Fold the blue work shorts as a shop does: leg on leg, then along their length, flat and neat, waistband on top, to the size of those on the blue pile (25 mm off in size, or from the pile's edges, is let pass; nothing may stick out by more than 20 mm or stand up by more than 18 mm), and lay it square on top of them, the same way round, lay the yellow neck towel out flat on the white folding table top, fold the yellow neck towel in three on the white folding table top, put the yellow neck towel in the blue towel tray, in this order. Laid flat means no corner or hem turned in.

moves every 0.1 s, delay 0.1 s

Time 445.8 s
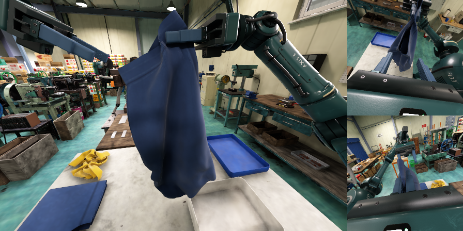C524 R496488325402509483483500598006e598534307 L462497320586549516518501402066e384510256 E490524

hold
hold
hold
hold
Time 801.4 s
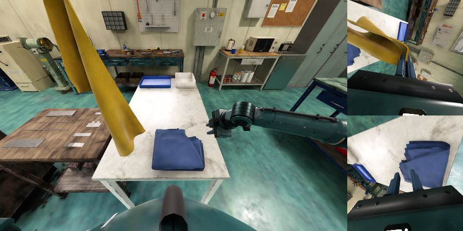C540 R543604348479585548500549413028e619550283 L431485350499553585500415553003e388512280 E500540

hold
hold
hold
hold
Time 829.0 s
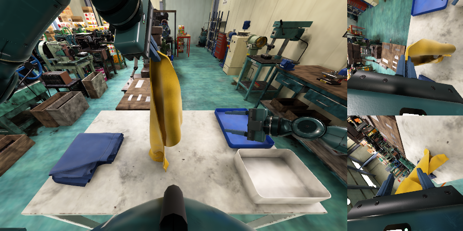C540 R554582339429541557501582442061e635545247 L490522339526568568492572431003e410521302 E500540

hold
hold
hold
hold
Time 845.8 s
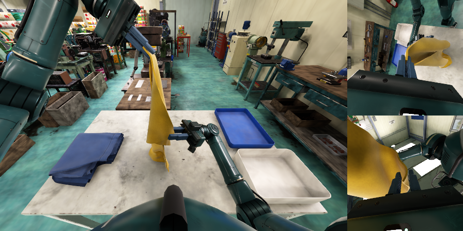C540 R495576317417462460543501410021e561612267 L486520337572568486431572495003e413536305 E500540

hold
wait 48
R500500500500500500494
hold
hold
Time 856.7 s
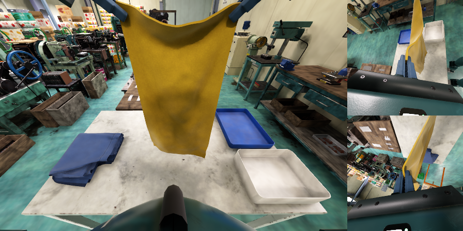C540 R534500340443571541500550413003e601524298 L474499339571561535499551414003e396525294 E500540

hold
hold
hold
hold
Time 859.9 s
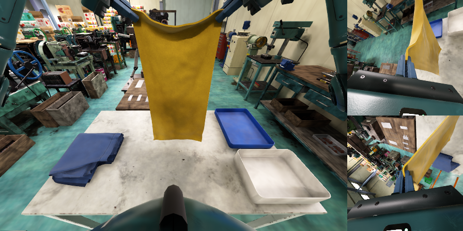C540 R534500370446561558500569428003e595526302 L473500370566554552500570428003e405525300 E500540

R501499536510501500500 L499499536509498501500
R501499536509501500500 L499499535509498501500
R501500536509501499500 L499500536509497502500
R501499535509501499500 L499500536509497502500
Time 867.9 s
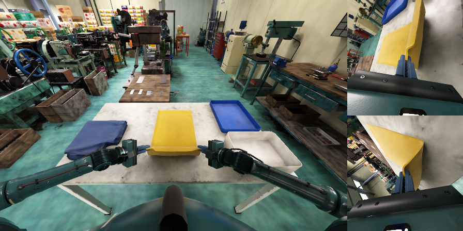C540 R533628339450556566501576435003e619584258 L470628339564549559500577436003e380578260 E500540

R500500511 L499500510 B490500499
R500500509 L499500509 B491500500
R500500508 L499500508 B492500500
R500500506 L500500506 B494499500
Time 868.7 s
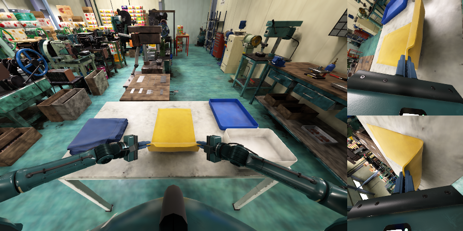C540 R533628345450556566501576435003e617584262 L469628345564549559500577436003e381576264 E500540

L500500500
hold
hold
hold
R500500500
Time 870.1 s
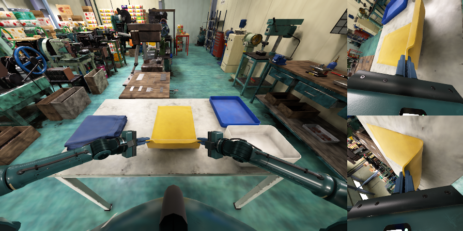C540 R533621345450556566501576435003e619581263 L469621345564549559500577436003e380572265 E500540

R500499500e504511503 Le496510500
Re504511503 Le496510500
Re504511504 Le496511500
Re504512504 Le496512501
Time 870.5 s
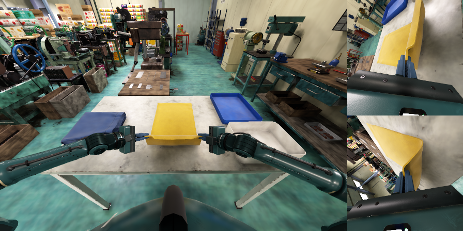C540 R533612345450556566501576435003e620577264 L469612345564549559500577436003e378568265 E500540

Re503513504 L500500500e496512501
Re503513504 Le497512500
R500500500e502513504 Le497512500
Re502513504 Le497512501
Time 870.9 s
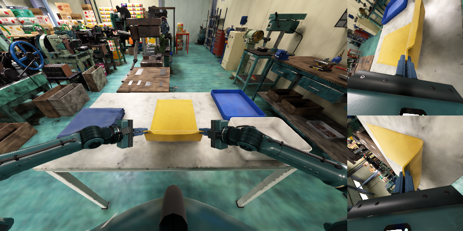C540 R533603345450556566501576435003e622573266 L469603345564549559500577436003e376564265 E500540

R500501500e502511503 Le498510501
Re501508503 L500501500e498509500
Re501506502 Le499506500
hold
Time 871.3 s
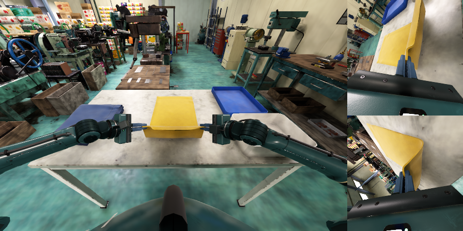C540 R533596345450556566501576435003e622571267 L469596345564549559500577436003e376562265 E500540

Re501503500 Le499502500
hold
hold
hold
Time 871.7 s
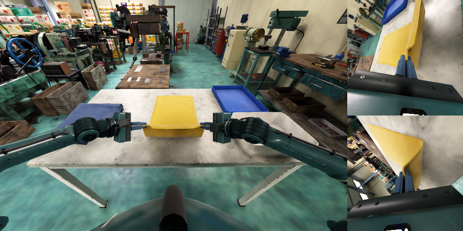C540 R533594345450556566501576435003e622570267 L469594345564549559500577436003e375561265 E500540

hold
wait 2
R499509493 L500509493
R499518486 L500518485
R500523482 L499524480
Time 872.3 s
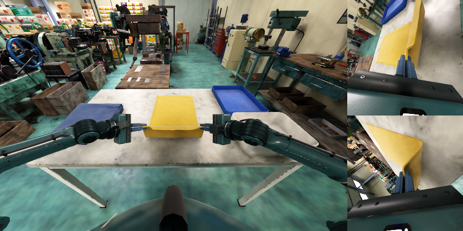C540 R533596345450556566501576435003e622571267 L469595344564549559500577436003e375561265 E500540

R501524481 L499525480
R501524481500499500500 L499526480
R501523481 L500524481
R500520483 L500521482
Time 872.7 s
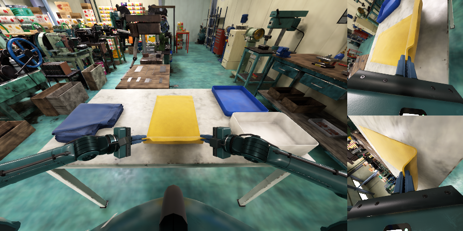C540 R533605337450556566501576435003e624574261 L469606336564549559500577436003e374565259 E500540

R499518484501500500500 L500518484501500500500
R500516486 L500516486502500500500
R500516486501500500500 L500515487
R501514487501500500500 L501513488501500500500
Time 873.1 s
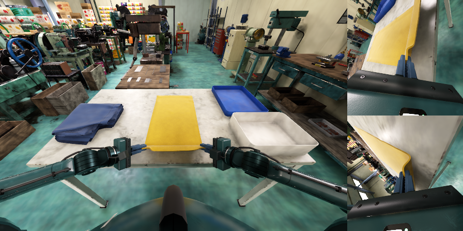C540 R533614329449555566501577436003e625576255 L469614329564548560500578438003e374569253 E500540

R500513488502500500500 L500512488501500500500
R500511490 L500511489502500500500
R500510492502500500500 L500509491502499500500
R500509493502500500500 L500508493502499500500e503512486
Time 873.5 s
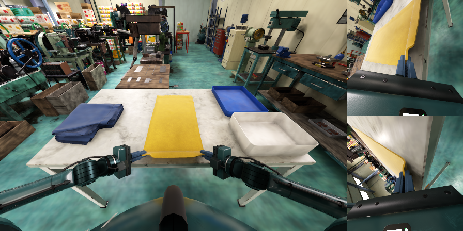C540 R533618325449554567501579438003e625579250 L469619324565547560500579439003e374573249 E500540

R500508494502500500500 L499507494502500500500
R500504496 L499504497502500500500
hold
hold
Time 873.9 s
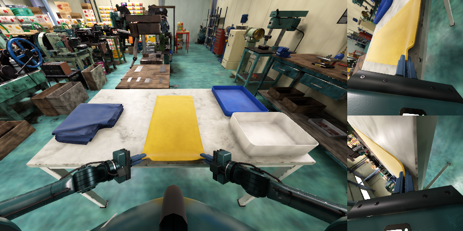C540 R533621323449552569501580440003e624580247 L469621322564545562500581442003e375576244 E500540

hold
hold
R500499501501500500514 L500500501500500500515
R500498502501501500509 L500499502500500500509
R500498502 L500498502
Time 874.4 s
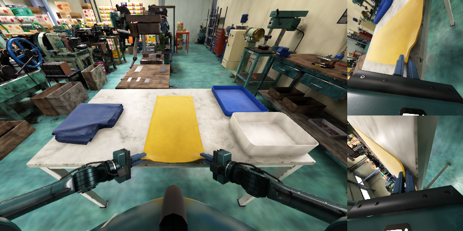C540 R533621323449551569501581441010e624580247 L469621322564545562500581442012e375577244 E500540

R500497502500500500505 L500497502500500500506
R500497502 L500497501
R500498501500500500506 L500498501500500500504
R501499499 L498499500
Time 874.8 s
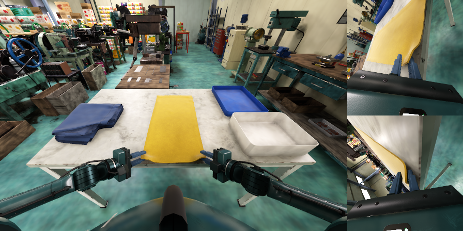C540 R533620324449551569501581441017e624580247 L469620323564545562500581442018e375576245 E500540

R503499498 L496499498
R506499496 L493499496
R509500494500500500503 L491499494500500500503
R511500493 L489499493
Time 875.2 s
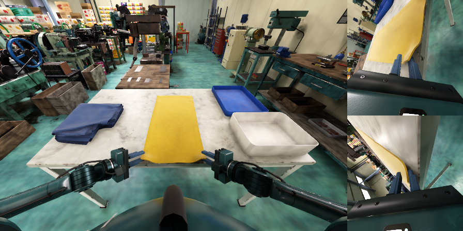C540 R534620323450551569501581441019e625579246 L468620322564545562500581442019e374574244 E500540

R512499492500500500505 L489499493500500500505
R512498491 L488498492500500501500e496492487
R511497491500500500506 L488498491500499501506
R511496490 L488497489500498501500
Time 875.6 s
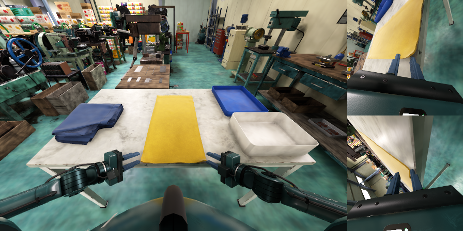C540 R539619319450551569500581441031e628573243 L462619319564545562500581442031e372570239 E500540

R511494488500500500511 L488496489500498502511
R511492485 L489492486500497502500e496490480
R510490484500500500513 L490490484500497502513
R508488483 L491489483500497502500e498490476
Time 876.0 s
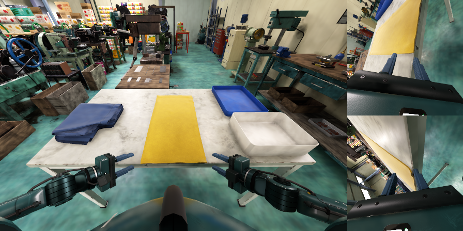C540 R544616314450551569501581441048e632565239 L457616313560547565500581441048e370566232 E500540

R506489485 L493489486500497502500
R503494491 L495493491
R501498497
L500500500
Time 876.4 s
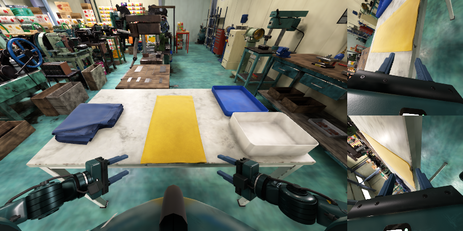C540 R546613309450551569500581441055e634556237 L455613308557548566500581441055e370562225 E500540

hold
hold
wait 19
B499500500
B490500500
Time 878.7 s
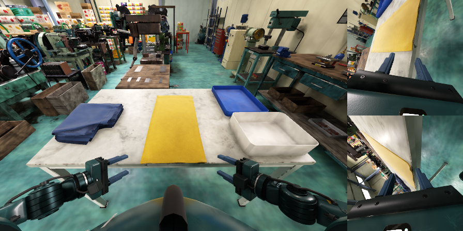C540 R546613309450551569501581441055e635556237 L455613308557548566500581441055e370562224 E500540

B476500500
B464501500
B462501500
B470501501
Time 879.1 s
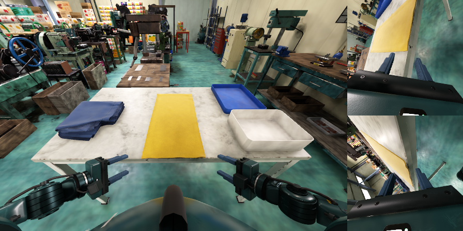C540 R546613309449551569500581441055e634556237 L455613308557548566500581441055e369562225 E500540

hold
hold
hold
hold
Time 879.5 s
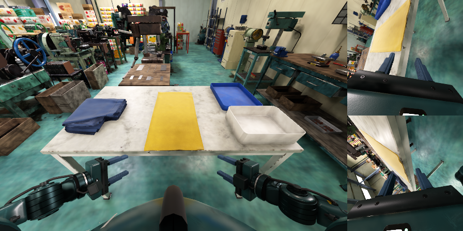C540 R546613309450551570501581441055e635556237 L455613308557548566500581442055e370562225 E500540

hold
hold
L500500500501501501500
R500500501 L500499501504503505500
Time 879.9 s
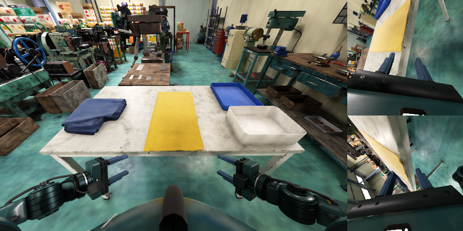C540 R546613309450551569500581441055e635556237 L455613308557548566500581441055e370562224 E500540

R499500502500501499504 L501499502508506509500e500501502
R499500503 L501499503510508511500
R499499503 L501499503510509512500
R499499503500501499500 L501498503510509512500
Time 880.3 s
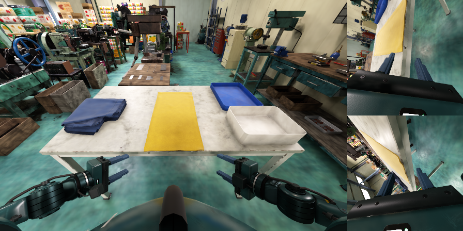C540 R546613309451552570501581441059e634557237 L455613309557548567487586450055e369562225 E500540

R499500503 L502498503510509512500
R498500503500501499500 L502498503510509512500
R499500504 L501498504510509512500
R498499504500501500500 L501498504511508512500
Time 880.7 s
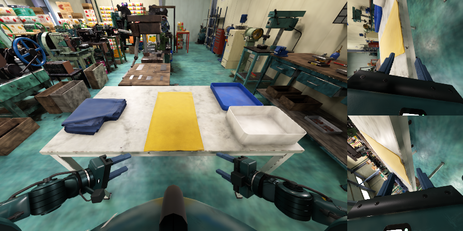C540 R545613311452552570501581441059e634559238 L456612310557548566466588466055e369560229 E500540

R498500504 L502497504511508512500
R498500504500502499500 L502497503510509512500
R499500505500502499504 L502498504510509512500
R498500505500501499500 L502499504510509512500
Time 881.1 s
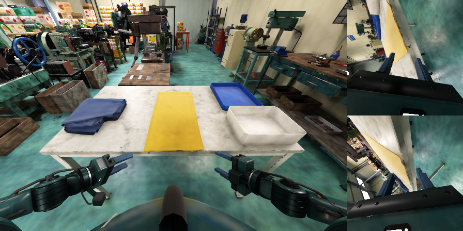C540 R545613312454553571501581441059e633562238 L456611312557548566448584484055e368559232 E500540

R498500504 L502499504510508512500
R498500504500501499500 L502499503510508512500
R499500504 L502500503510508512500
R499500505500501499500 L502500504510508513500
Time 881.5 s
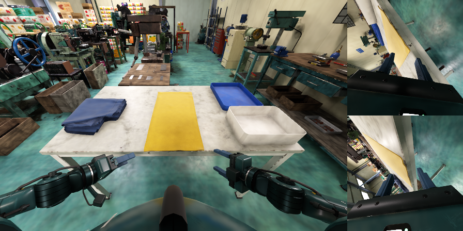C540 R544612314455553572501581441063e632565239 L457611314557549567433574503055e368559235 E500540

R498500505500502499503 L502501504509508514504
R497501505500502499503 L502501504509508515500
R497501504500502499503 L502501504509508515500
R498500505500502499503 L501501504509507515500
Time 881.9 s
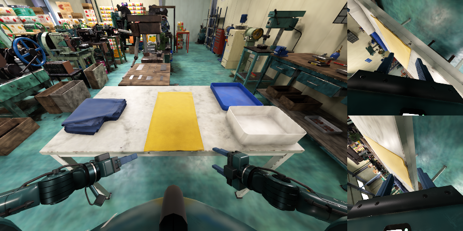C540 R543613316458554573500580441063e631568240 L457611315555551567421558521059e369560237 E500540

R497501506500502499503 L501500504508507515500
R497501506500501498503 L502500505508507515500
R497501506500501498500 L502501505509507515500
R498501505500502499500 L502501505509507515500
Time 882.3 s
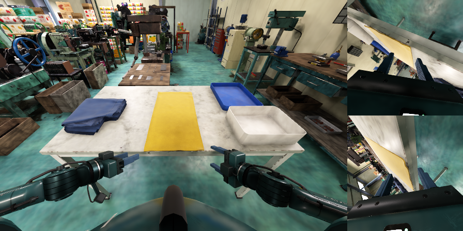C540 R542613318460555574501581441066e629573242 L458611317550554568414536536059e369562240 E500540

R498502505500502499500 L502500505509507515500
R497502506500502499500 L502500506509507515500
R497502506500502499503 L502501506509507515500
R496502505500502499500 L502501506509507515500
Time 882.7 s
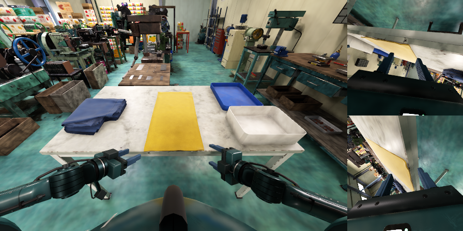C540 R541614321463555575501581441066e627577244 L458611320545555570413511548059e371566243 E500540

R497502505500502499497 L502501505509507515504
R497502506500502499500 L503500505509507515500
R497502506500502498500 L503501505509507516500
R496502506 L503501506509507516500
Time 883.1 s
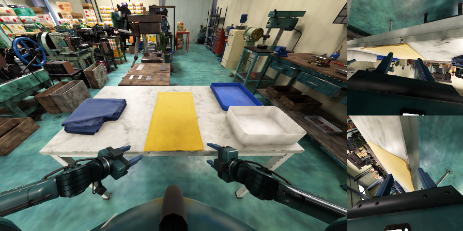C540 R540614323466556576500581441066e624581246 L459612322541555572418489555062e372569245 E500540

R497502506500501499500 L503501506508507515500
R497502506500502499500 L504501506507508515500
R497503505 L504503505506507515500
R496504506501502499505 L505505506505507515504
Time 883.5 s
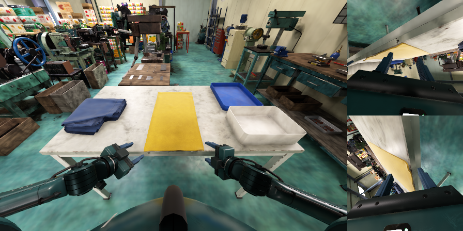C540 R538615326469557576500580441065e621585248 L461612325536555575431461561063e374573249 E500540

R496505506501502498503 L506506507505507515503
R495505506 L507508507505507515500
R495506505500501499500 L507509507505507515500
R496507505500502499500 L507510507506507515500
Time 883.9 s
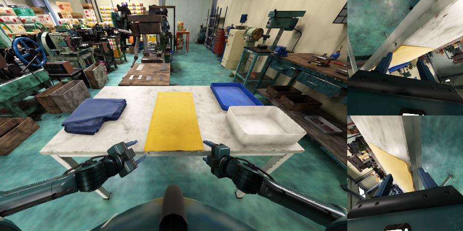C540 R536617328472556578500581441068e618589249 L463614327531557576448443564066e378577254 E500540

R496507506500502499500 L507511507506507515503e510509514
R496506506501502499505 L507510507505506515500
R495506505501502498500 L507509507505506515500
R495506505 L507509506505507515500
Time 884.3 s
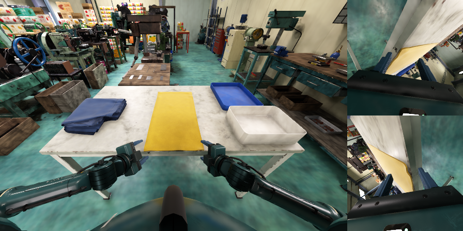C540 R534620330475556579500581442072e614593251 L466618331526557578469429563069e382581259 E500540

R496506505500501499500 L506509506505507515503
R497505504500502499500 L505508505505507515500
R497504503500502499500 L504507504505507514500
R498503502 L502504502504504509500
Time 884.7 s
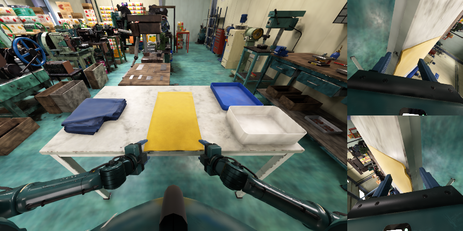C540 R533622332478557579500582442073e610596252 L469622333522557579491420559072e386584264 E500540

R499501501500500500503 L501501501
L500500500500500501500
R500500500500500500495 L500500500
hold
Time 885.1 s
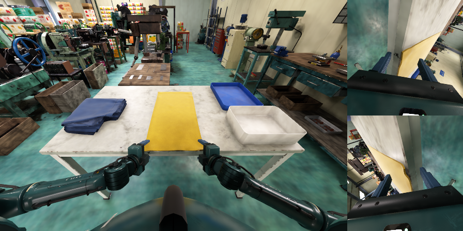C540 R532623333479557580500582442076e609597253 L469623334520556581500418557072e387585265 E500540

hold
R500500500500500500505
hold
hold
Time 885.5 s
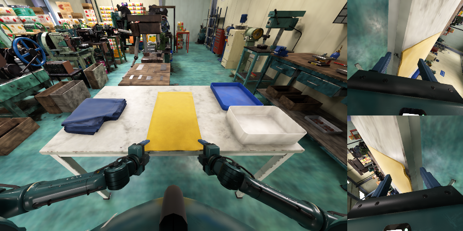C540 R532623333479557580500582442074e609597253 L469623334520556580501418557072e387585265 E500540

hold
hold
L499500500
hold
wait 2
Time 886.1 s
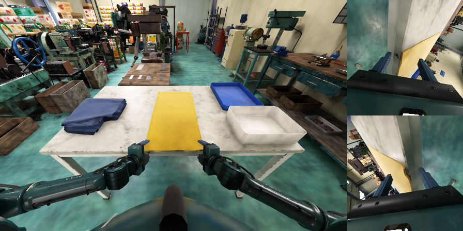C540 R532623333479557580500582442071e609597253 L469622334520556580500418557072e387585265 E500540

R501506501 L500506501
R501513502 L499513501
R501517502 L500517501
R500516502 L500517501
R500514502 L500515500
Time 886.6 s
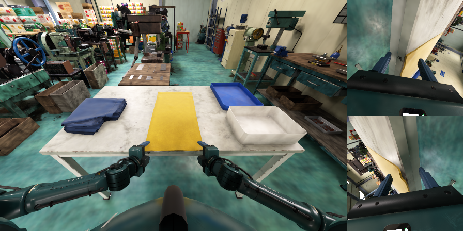C540 R532627334479557580500582442071e609598252 L469627334520556580500418557072e388586264 E500540

R500510501 L500511500
R500506500
R500502500500500500496 L500502500500500500496
R500501499502500500500 L500500499502500500500
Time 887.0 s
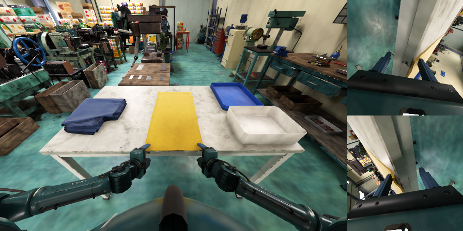C540 R532631334479556580500582442072e608599251 L469631334520556581500418557072e389588263 E500540

R500500497504500500494 L500500497504500500495
R500501494505500500500 L500500495505500500500
R500501491506500500495 L500501493505500500495
R500501491506500500500 L500500492506500500500
